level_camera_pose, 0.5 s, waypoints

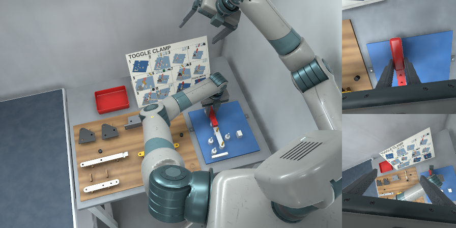R 93 735 777, -39 87 29, 88 45 -14, 128. L 190 1239 731, 0 100 0, 97 0 25, 29. Camera 1292, -1 86 51, 100 1 0
R523684444461587529588545486128 L547810433500600500597500525029

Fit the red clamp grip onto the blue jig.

L548811433500600500597500525000
